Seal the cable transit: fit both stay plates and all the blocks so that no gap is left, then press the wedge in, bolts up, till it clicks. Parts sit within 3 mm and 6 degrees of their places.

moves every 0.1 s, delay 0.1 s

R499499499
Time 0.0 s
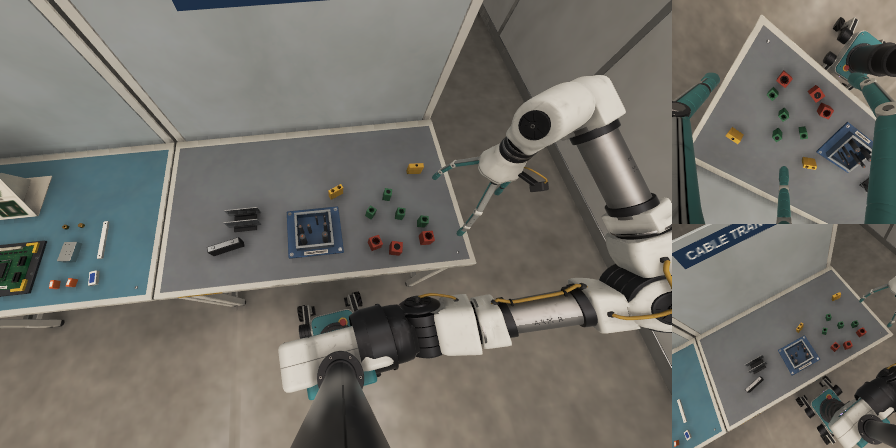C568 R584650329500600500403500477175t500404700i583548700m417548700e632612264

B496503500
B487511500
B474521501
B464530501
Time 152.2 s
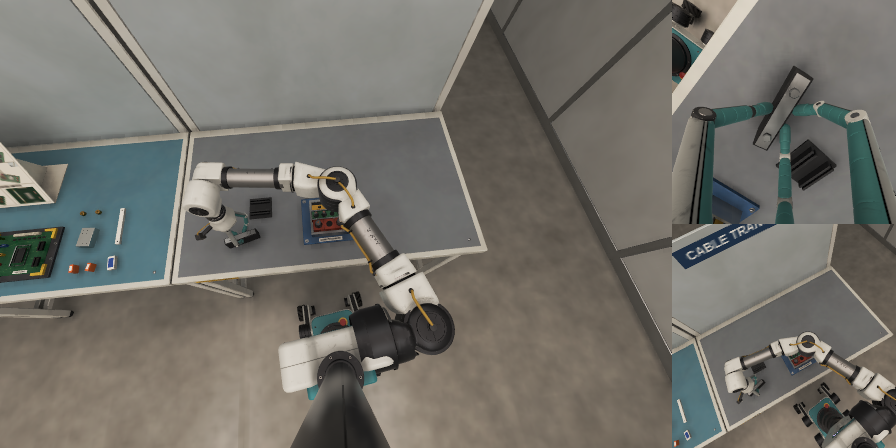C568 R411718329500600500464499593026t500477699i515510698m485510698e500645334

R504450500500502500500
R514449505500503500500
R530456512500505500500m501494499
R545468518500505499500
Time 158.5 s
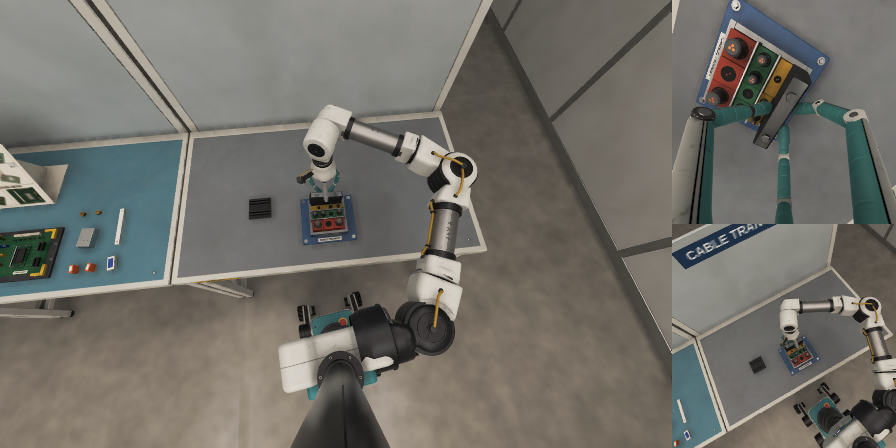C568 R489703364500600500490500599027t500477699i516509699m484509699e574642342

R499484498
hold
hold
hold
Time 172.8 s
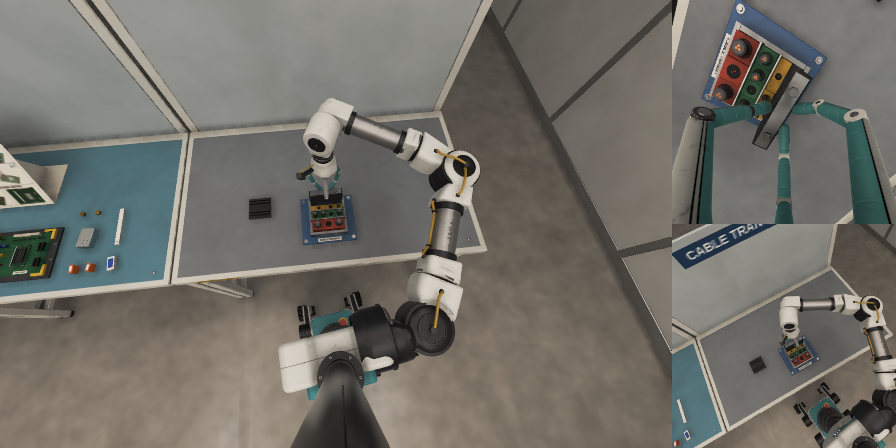C568 R489700364500600500489500599027t500476699i516509699m485509699e574640342

hold
R498502500502500500500
R498506502504500500500
R498512503
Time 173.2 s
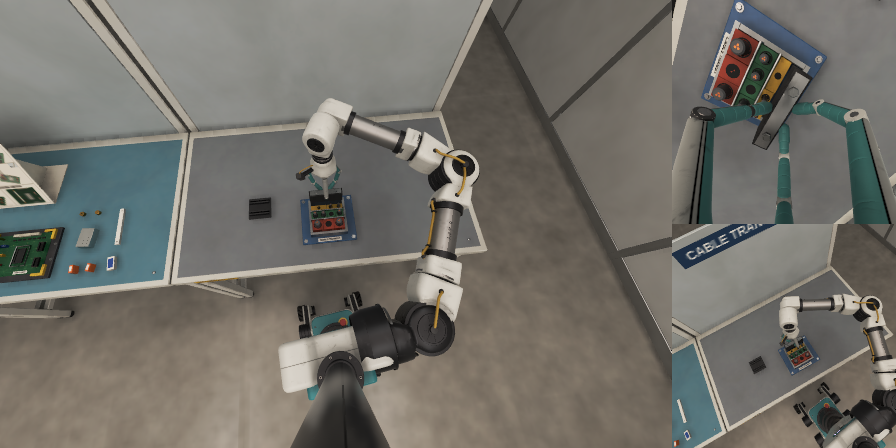C568 R489701364500600501489499599027t500476699i516509699m485509699e574640342

R499515502
R499516501
R500514499
R500510497
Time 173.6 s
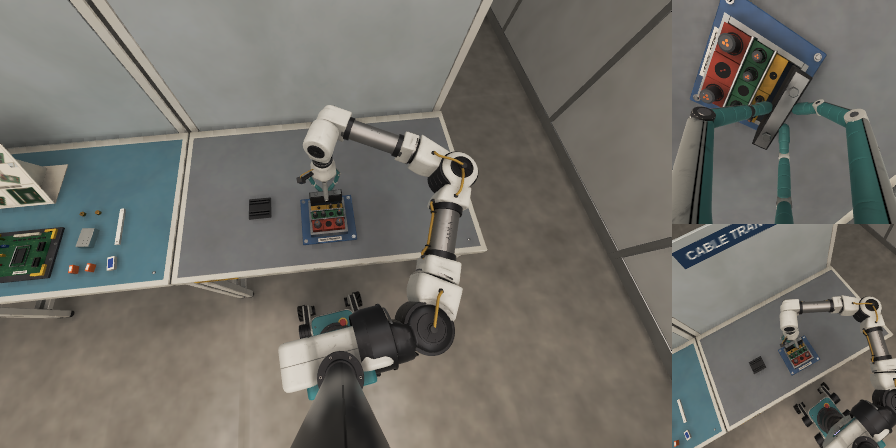C568 R489707365500600503489497599027t500476699i516509699m485509699e574643342

R500507494
R500505493
R500504493
R499503495
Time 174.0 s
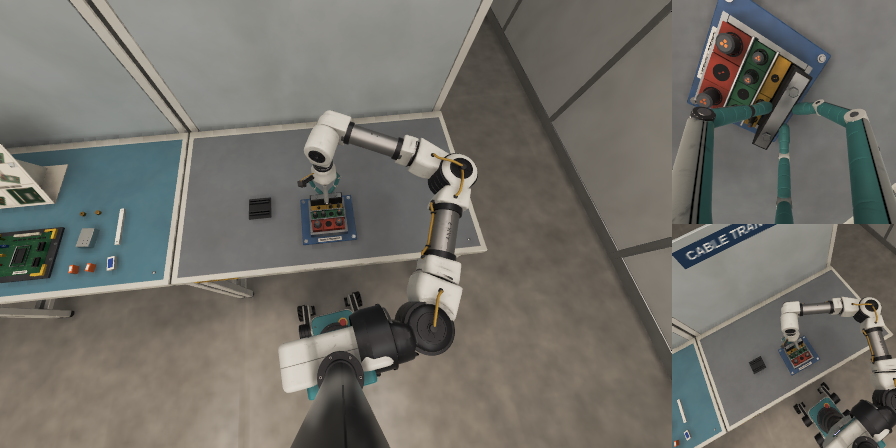C568 R489709364500600503489497599027t500476699i516509699m485509699e575644342

R499502497
R499503499
R499504499
R499508499
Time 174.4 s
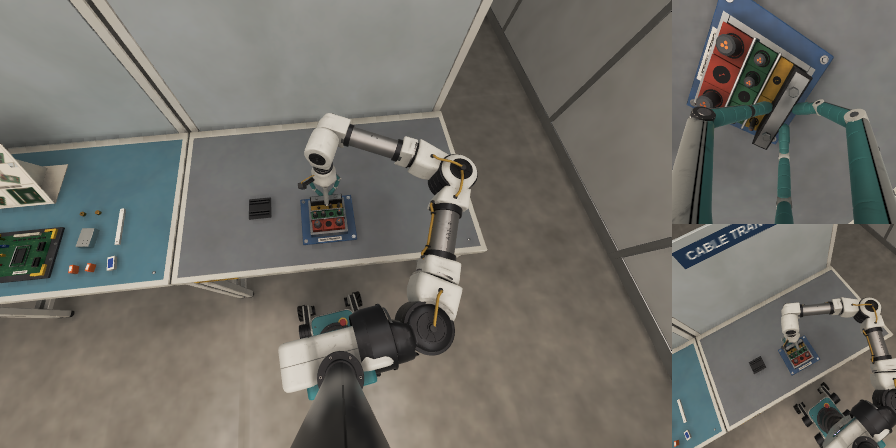C568 R489711364500600503489497599027t500476699i516509699m485509699e575645342

R499510499
R499512499
R500511499
R500506499
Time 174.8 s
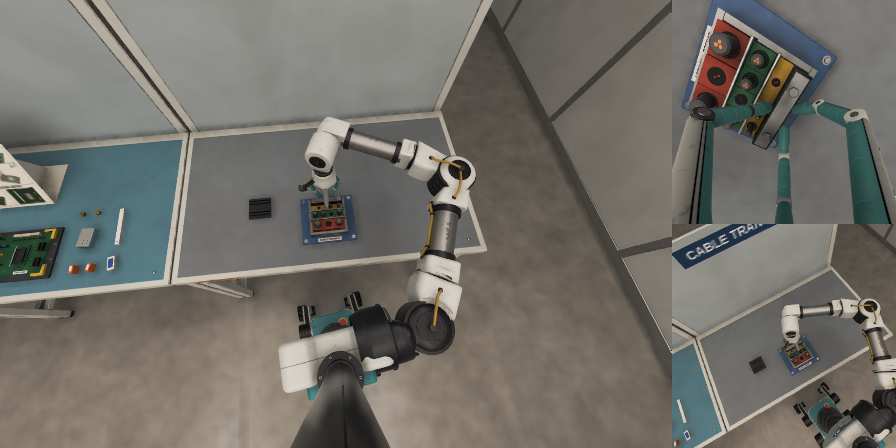C568 R489715364500600503489497599027t500476699i516509699m485509699e575647342

hold
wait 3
Rt500504499i500498499m500497499
Rt500499500i500499500m500499500
R499497499i501500500m499500500
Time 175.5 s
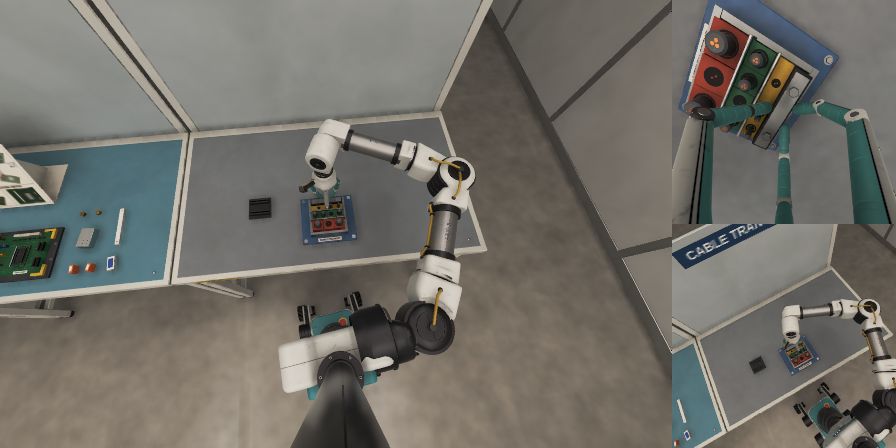C568 R489716364500600503489497599028t500475699i516509698m485509699e576648342

R499496499t500499500i502501500m498501500
R499493498t500496500i505504500m494504500
R499491498t500497500i506504500m493504500
Ri505503501m494503501
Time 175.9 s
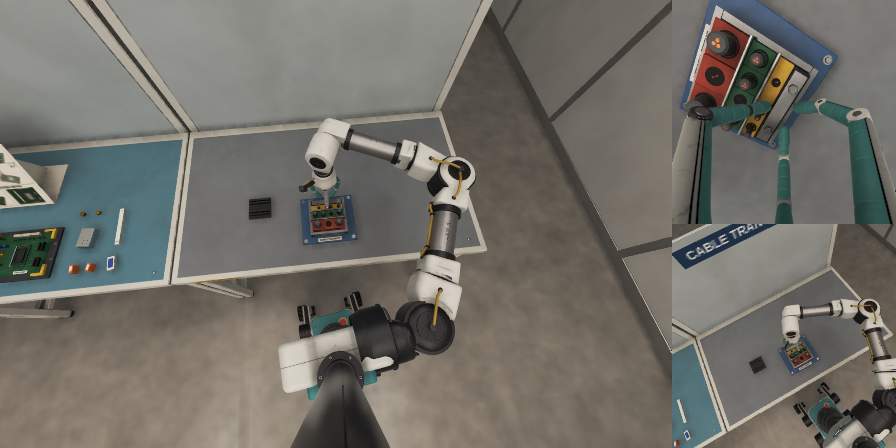C568 R489715364500600503489497599038t500472699i521512699m479512699e575647342

R499495499
hold
hold
hold
R499499496499500500500t500502500i497499500m503499500
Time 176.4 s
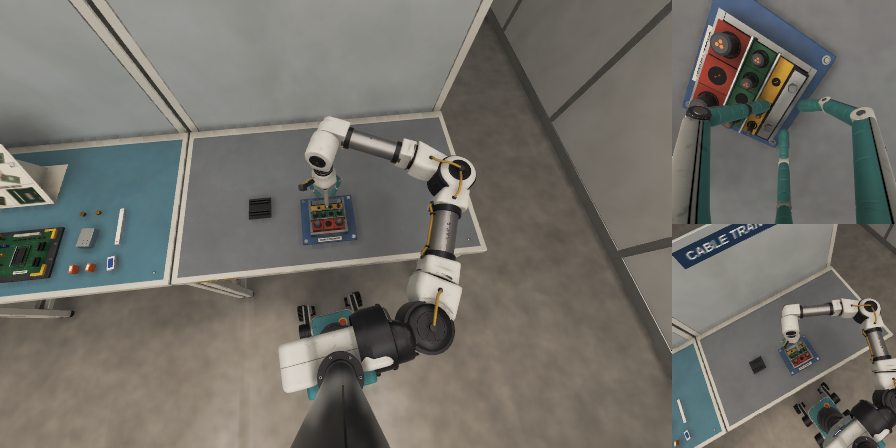C568 R489714364500600503489497599042t500472699i524513700m476513700e575647342

R498499494497500500500t500504500i496498500m505498500
R498499494i496498500m505497500
R498500496t500504500i496497500m504497500
R499501497t500504500i496497500m504497500
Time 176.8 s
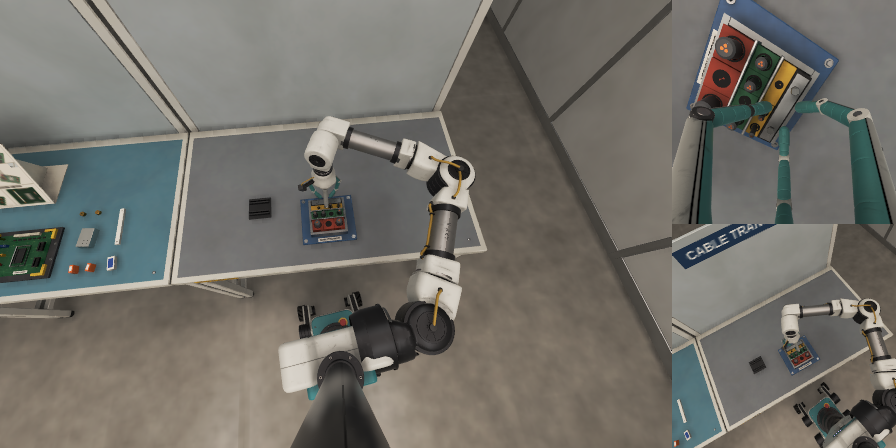C568 R489714362500600500489500599032t500476699i519511699m482510700e575647342

R499503498t500504500i496497500m505497500
R499504499t500504500i496498500m505498500
R499504499t500504500i496498500m505498500
R499505499t500504500i496498500m505497500
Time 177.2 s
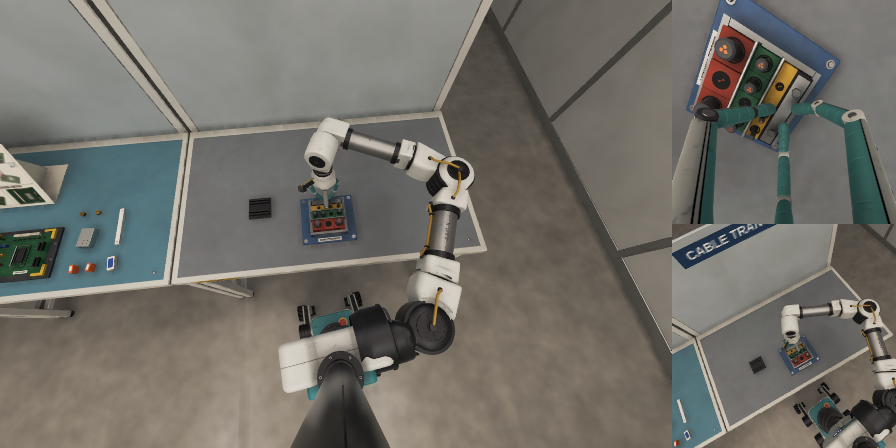C568 R489715362500600500489500599020t500482699i514508699m488508700e575648342

R500506499t500504500i496498500m504497500
R500507499t500504500i496498500m504497500
R500509498t500504500i496498500m504497500
Rt500504500i496498500m504498500
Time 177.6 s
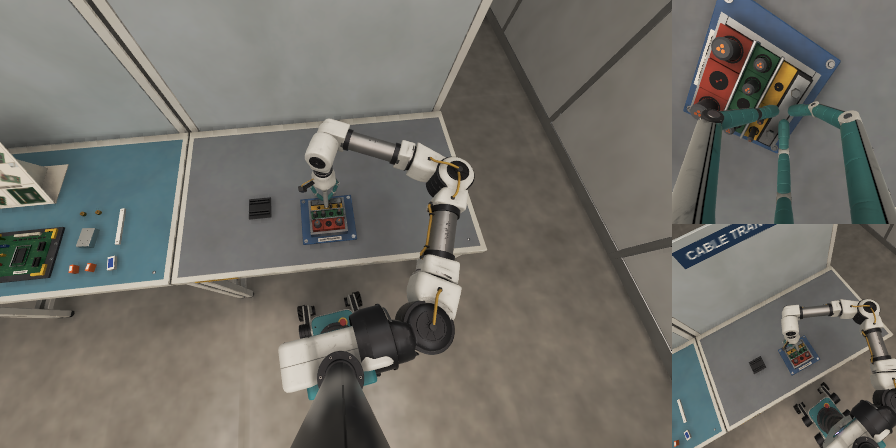C568 R489716363500600501489499599011t500487699i511506699m490505699e575648343

R499509498499500500500t500504500i496498500
Rt500504500i496498500
Rt500499500
Ri496498500
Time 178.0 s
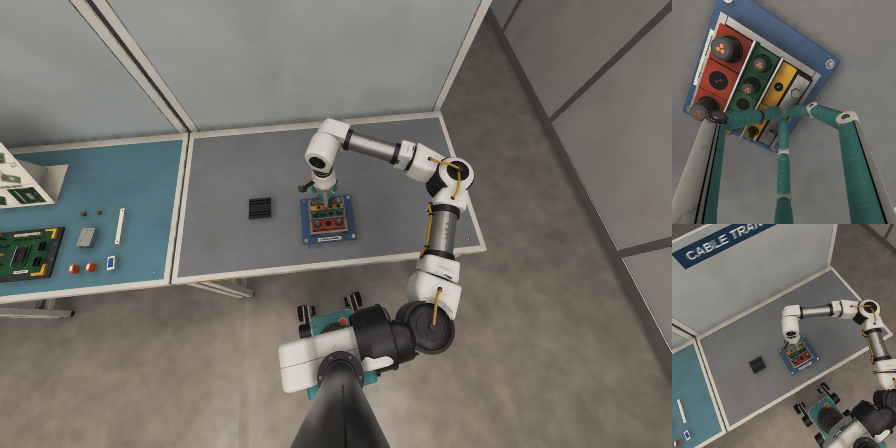C568 R488716363499600501490499599007t500489699i508504699m491505699e575648343

Rm499500500
Ri497499501m499501501
Rt500499500i497499501
Rm499502501
R501505498t500494500i511506501m494505501
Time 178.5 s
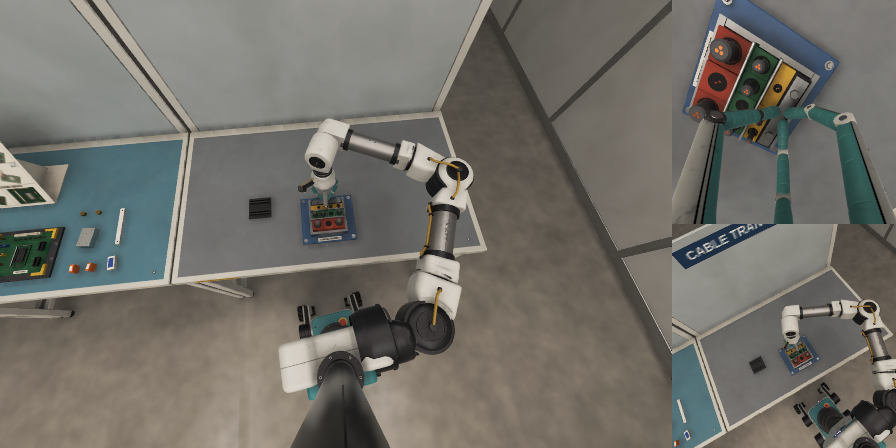C568 R488716363499600501489499599007t500488699i506504699m490504699e575649343

R502499498t500489500i518510501m488509501
R501488498t500485500i526514500m481513501
R500474499t500483501i531517501m473516502
R499461498t500487500i518510500m483510500
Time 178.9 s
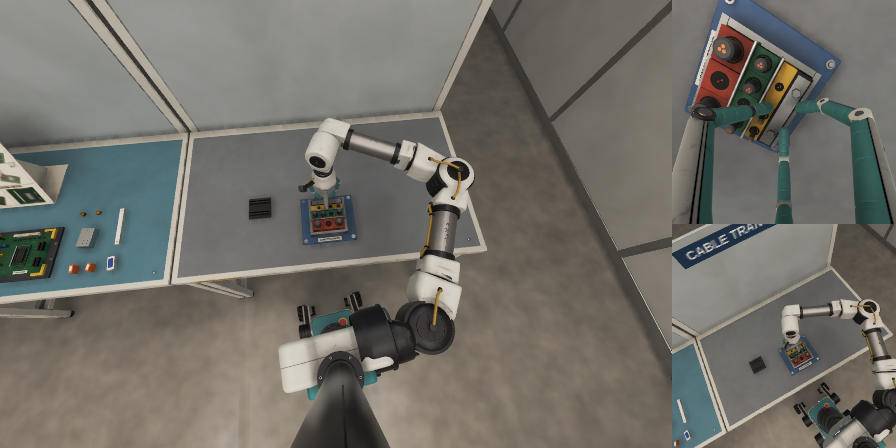C568 R489713362500600500489500599051t500471699i530518699m472517699e575647342

R499452498t500492500i503502500m495502500e500475498
R500453498i495497501m503498500e499476498
R499459498
R499472498i497498500
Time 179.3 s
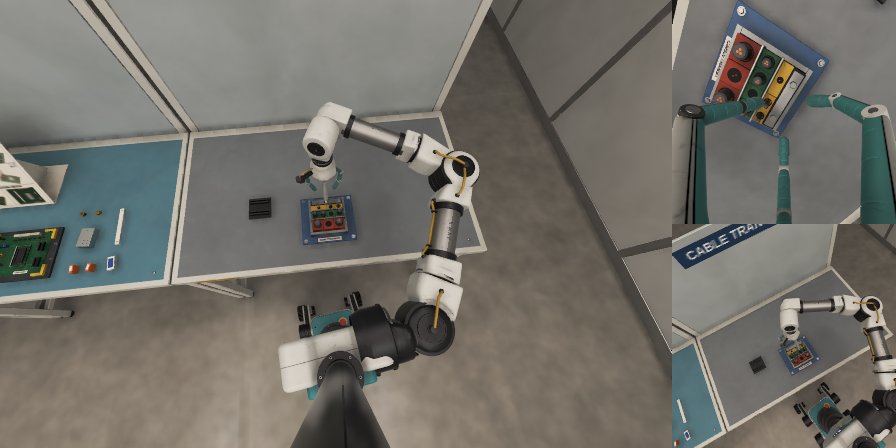C568 R489698362500600500489500599062t500464699i533519700m467519699e574639342

R499485499m501499500
hold
hold
hold
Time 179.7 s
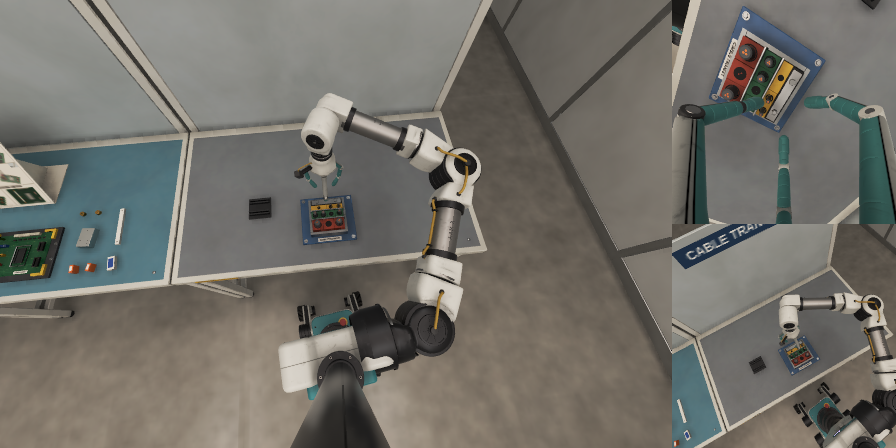C568 R489695362500600500489500599060t500464699i532518699m468518699e574638342

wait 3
R499499498
hold
hold
R499501500500505500500t500494500i505503500m495503500
R499503502500510500500t500488500i510506500m490506500
R499506505500518500500t500484500i514508500m486508500
R498507507500524500500t500483500i515509500m485509500
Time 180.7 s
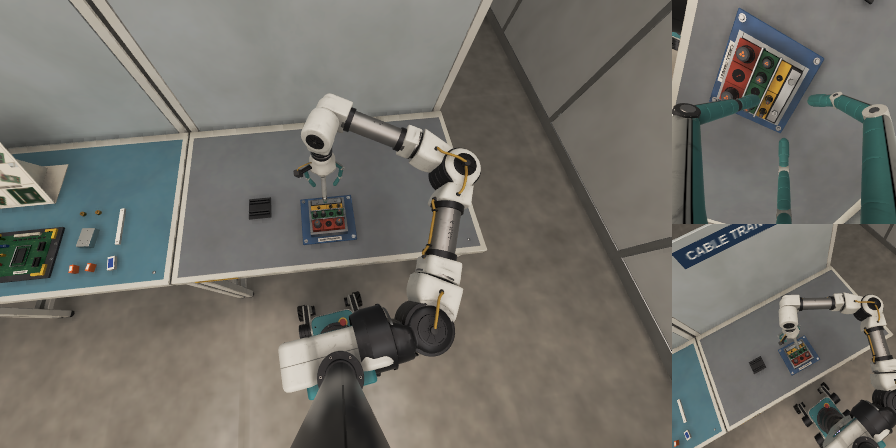C568 R489696363500600500499500600082t500452699i541524699m459524700e574638342

R498509509500530500500t500483500i515509500m485509500
R498510510500534500500t500483500i515509500m485509500
R499511511501536500500t500483500i515509500m485509500
R499511511501536500500t500484500i515509500m485509500
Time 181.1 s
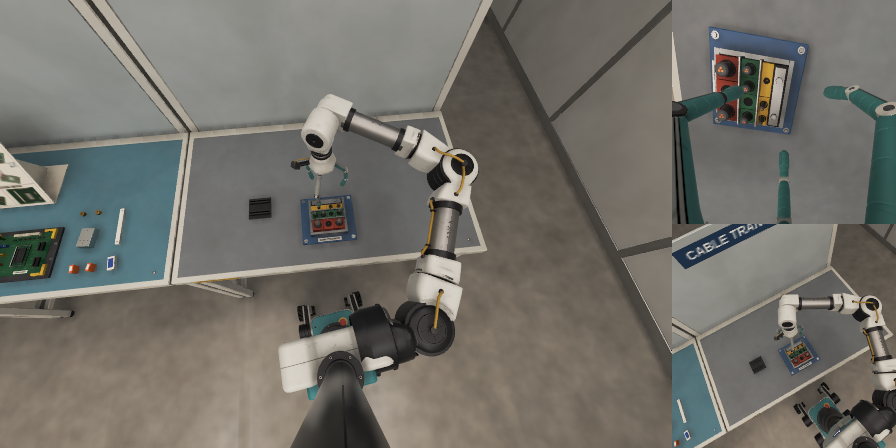C568 R488700367500600500536500593127t500429700i560535699m439535700e573640342

R499512511501536500500t500484500i515508500m486508500
R499513509500536500500
R499515508500533500500
R499516506500528500500
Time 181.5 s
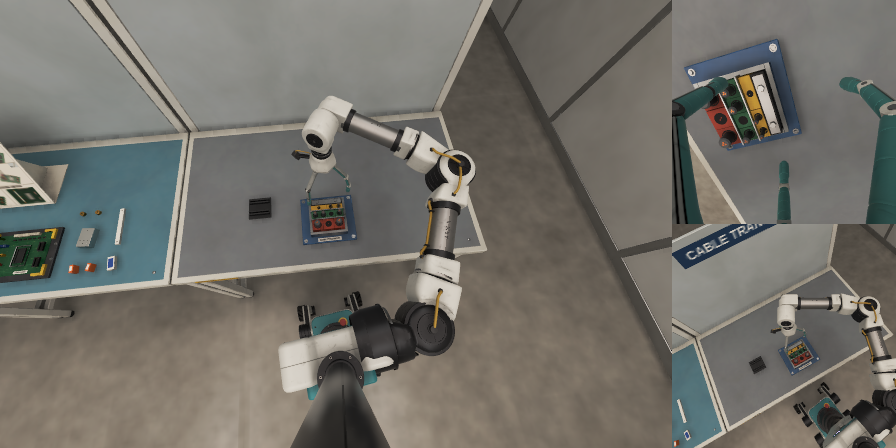C568 R488704370500600500570500571160t500413700i575543700m426543700e572642343

R499518504500518500500
R499518502e502507500
R499514500
hold
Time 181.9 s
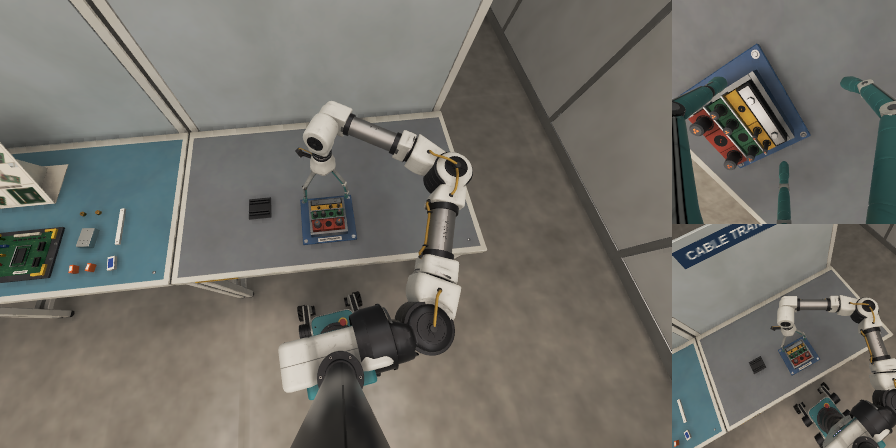C568 R488710372500600500581500559160t500413700i575543700m426543700e572644343

hold
hold
hold
R500504499
R500510499
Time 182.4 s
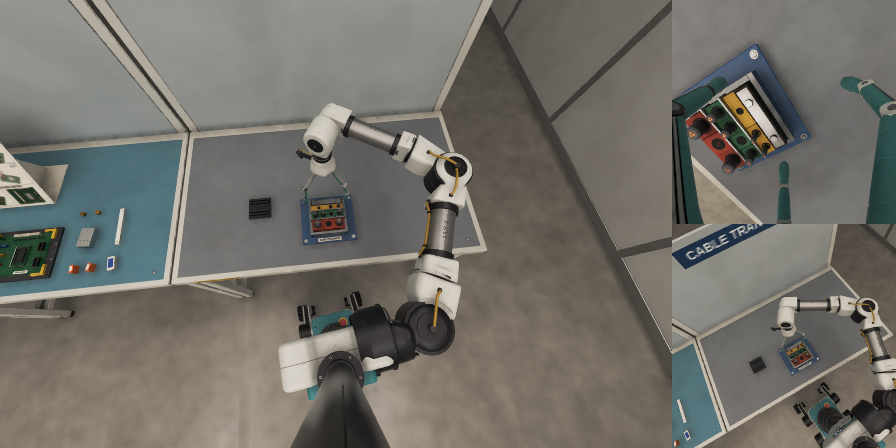C568 R488711372500600500581500559160t500413700i575543700m426543700e572644343

R500516499
R500519499
R500517499501501500500
R500514499
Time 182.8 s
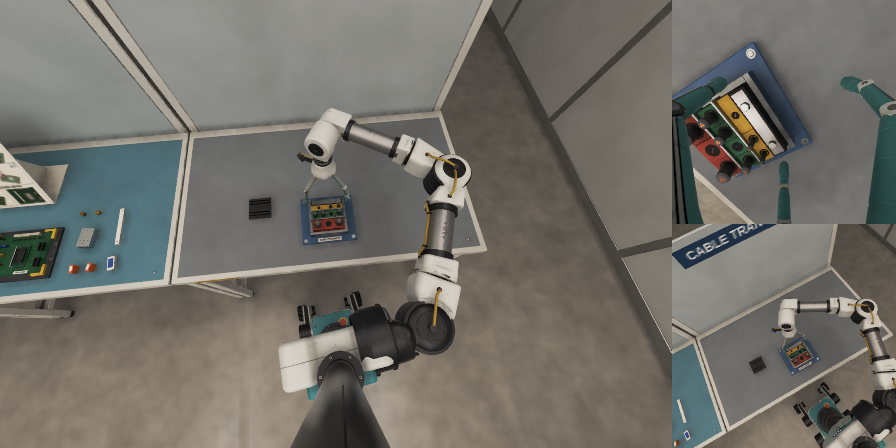C568 R488717372500600500581500559160t500413700i575543700m426543700e573647343

hold
R499503498
hold
hold
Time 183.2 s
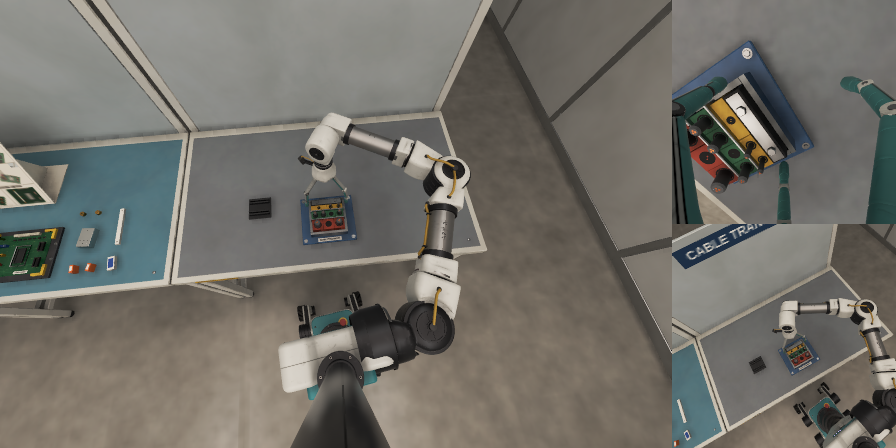C568 R488720372500600500581500558160t500413700i575543700m426543700e573648343

hold
Rt500502500m502499500
Rt500506502m506497502
Rt500506501
Rt500506501m506497501
hold
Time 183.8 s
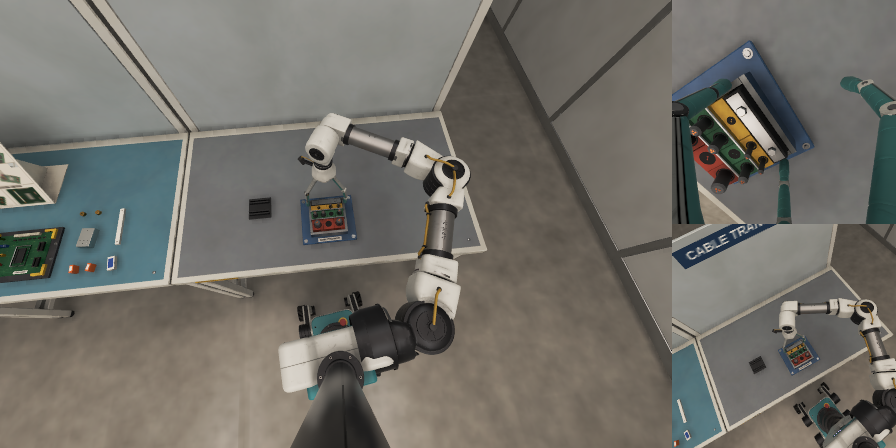C568 R488720372500600500581500558150t500421701i575543700m433539702e573648343

Rt500504500m502498500
Rm502498500
Rt500503500m503498500
Rt500504500
Rt500505501m503498500
Rt500505501m504498500
hold
Rm503497501
hold
R500498500
R500497500
R500496499
R499495499
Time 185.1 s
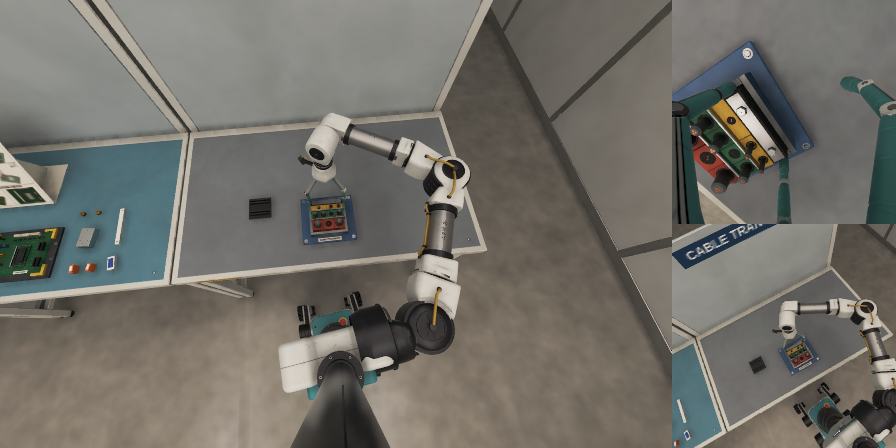C568 R488719372500600500581500558145t500425701i575543700m436537701e573648343

R499495499
hold
hold
hold
